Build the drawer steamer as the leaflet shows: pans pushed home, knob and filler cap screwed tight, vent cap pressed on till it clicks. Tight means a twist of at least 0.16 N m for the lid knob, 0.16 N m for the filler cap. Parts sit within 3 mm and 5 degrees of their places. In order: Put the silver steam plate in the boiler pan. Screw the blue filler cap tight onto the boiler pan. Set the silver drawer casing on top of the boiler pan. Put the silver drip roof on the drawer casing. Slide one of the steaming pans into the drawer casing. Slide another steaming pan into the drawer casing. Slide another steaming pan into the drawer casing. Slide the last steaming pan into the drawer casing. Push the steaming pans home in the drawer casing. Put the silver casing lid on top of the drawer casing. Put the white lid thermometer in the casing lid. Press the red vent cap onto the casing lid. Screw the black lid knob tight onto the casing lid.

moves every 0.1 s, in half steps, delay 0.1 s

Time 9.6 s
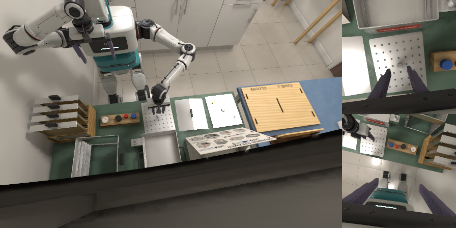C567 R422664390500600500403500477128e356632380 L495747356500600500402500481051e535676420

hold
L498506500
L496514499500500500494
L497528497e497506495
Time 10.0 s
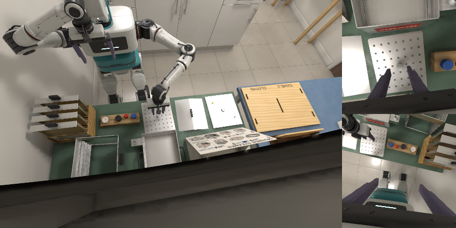C567 R421664390500600500403500477128e356632380 L495748356500600500402500481051e535677419

L499538498500498500489
L498544501
L496544501
L496532501
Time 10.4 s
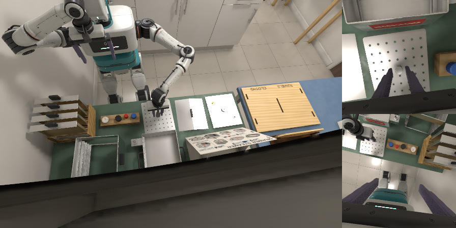C567 R422665390500600500403500477128e355632380 L494757356500600500402500480040e534680418

L496520499
L498510500
L500504500500500500503
hold
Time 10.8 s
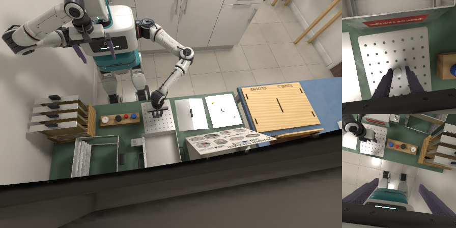C567 R421664390500600500403501477128e355632380 L494760356500600500402500480040e534681418

L500498500500500500460
hold
L500500500
hold
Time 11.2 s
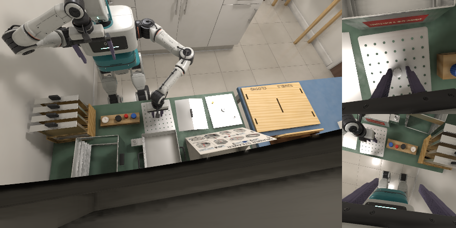C567 R421664390500600500403501477128e355632380 L494760356500600500402500480031e534681418

hold
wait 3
R500496500 L500496500
R500486500e502490500 L500486500e500480500
R500472500e502474499 L500468500e500464500
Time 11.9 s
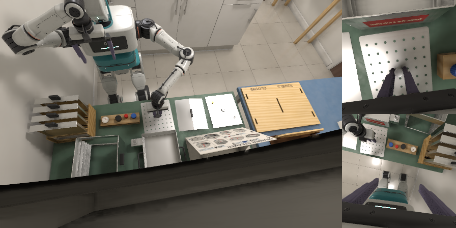C567 R422664390500600500403500477128e356631380 L494760356500600500402500480025e534680418

R500458502e502460500 L498454500e500456500
R500448502e503456503 L500444500e502452500
R500450500e501458502 L500446500e502454500
R500460500e500460500 L500454500e500458500
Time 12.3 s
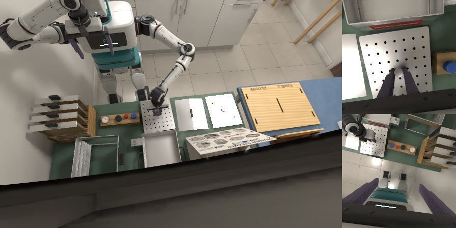C567 R422654390500600500403501476128e356621380 L494749356500600500402500480025e534670418

R498462500e500460500 L500458500e500460500
R500462500e498462500 L500460500e500460500
R500462500e500462500 L500460500e500460500
R500462500e500462500 L500460500e500462500
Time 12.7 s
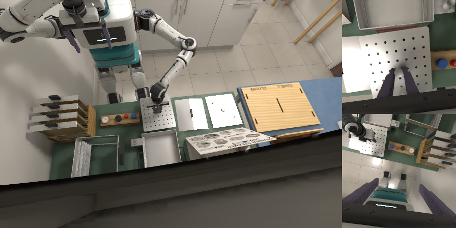C567 R422645390500600500403501477128e356613380 L494740356500600500402500480025e534661418

R500464500e500462500 L500460500e500462500
R500468502e499464498 L500466500e500464500
R500480502e495472495 L500478500e500472500
hold
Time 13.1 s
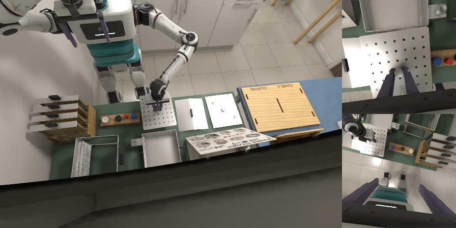C567 R422637390500600500403500476128e356605380 L494733356500600500402500480025e534654418

hold
hold
hold
hold
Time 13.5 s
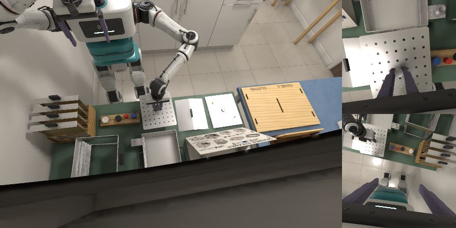C567 R422637390500600500403501477128e356605379 L494733356500600500402500480025e534653418

B502500500
B511500500
B526500500
B540500500
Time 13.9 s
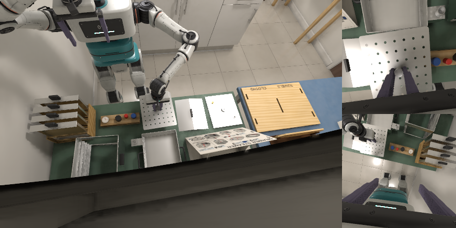C567 R422637388501600500403501476128e357605374 L494732354500600499402500480025e536653413

B550500499
B555500499
B556500500
B553500500
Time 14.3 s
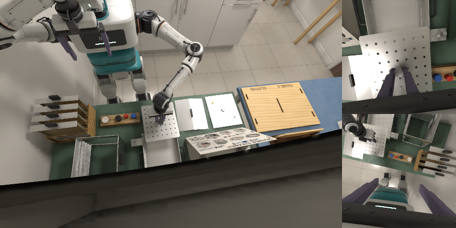C567 R428637365501600500403501477128e362605351 L500733331500600500402500481025e541653390

B546500500
B536500499
B522500499
hold
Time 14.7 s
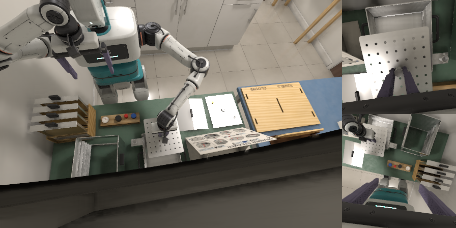C567 R432637346500600501403501477128e366605335 L504733312500600500402500481025e545653373

hold
L499494504498500500500
hold
hold
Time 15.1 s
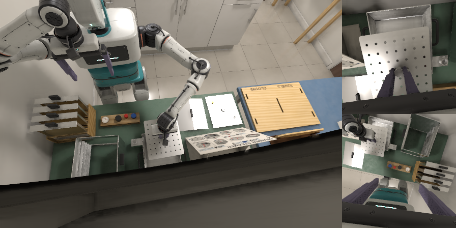C567 R432637346500600500403500477128e366605336 L504733312500600500402500481025e545653374

hold
hold
R502508500500498500500 L499498498
R506520499500496500493e495498503 L499498494
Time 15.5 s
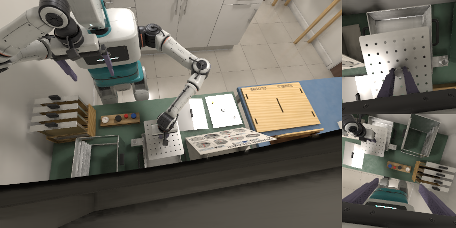C567 R432637346500600500403501477128e366605335 L504733312500600500402500481025e545653374

R510540502500494500500e488492507 L499500487
R511556505500490500486e484494504 L498500481
R514572501500486500500 L496502476500502500500
R515582499500486500492e499526479 L495504470
